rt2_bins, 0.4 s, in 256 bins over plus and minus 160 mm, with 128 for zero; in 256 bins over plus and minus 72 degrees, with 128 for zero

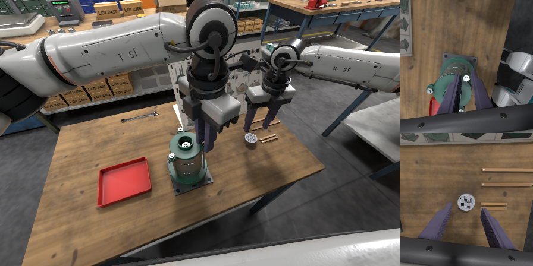R 495 -262 94, 0 0 -100, 9 -100 0, 64. L 377 -51 189, 0 0 -100, -86 -50 0, 22. Base. Head -7 50. Camera 146 -9 514, 63 -8 -77, -12 -99 0

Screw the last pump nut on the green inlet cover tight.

0 128 128 128 128 128 128 127 128 128 128 128 128 178 210 128 128 128 128 128
